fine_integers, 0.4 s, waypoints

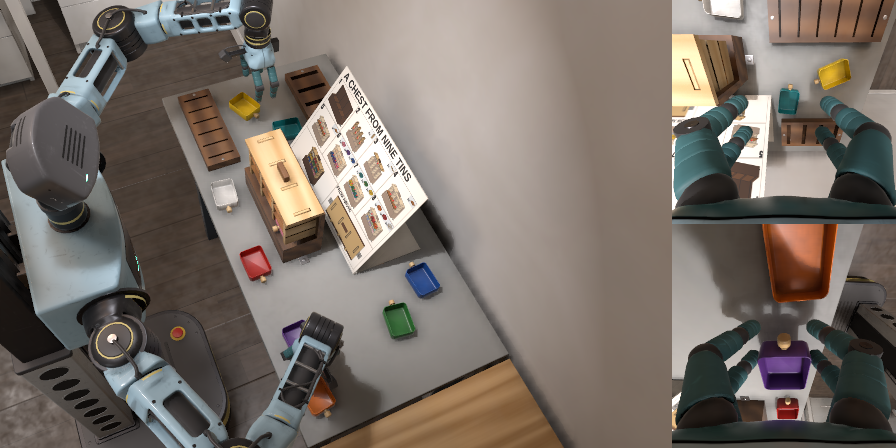R 396 -280 61, 0 14 -99, -100 -5 0, 44, tips 19 -31 131, 19 30 131, -19 35 132, -19 -34 132. L 522 345 247, 0 0 -100, 0 100 0, 70, tips 19 43 131, 19 -43 131, -19 -43 131, -19 44 131. Base. Camera 180 -645 1352, 27 43 -86, 91 -41 8
39621,-28016,6144,-22011,20937,1519,4450,1861,-3068,13124,1857,3002,13084,-1857,3493,13158,-1857,-3448,13157,52165,34531,24675,-26,-31394,-7,7046,1865,4333,13082,1857,-4333,13090,-1857,-4331,13097,-1857,4358,13104,0,0,0

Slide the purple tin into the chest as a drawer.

39468,-27506,6253,-21832,21130,1543,4498,1860,-3100,13136,1857,3037,13089,-1857,1757,12840,-1857,-1745,12836,52164,34533,24675,-28,-31402,3,7056,1865,4343,13083,1857,-4355,13090,-1857,-4354,13097,-1857,4378,13105,24,7,0
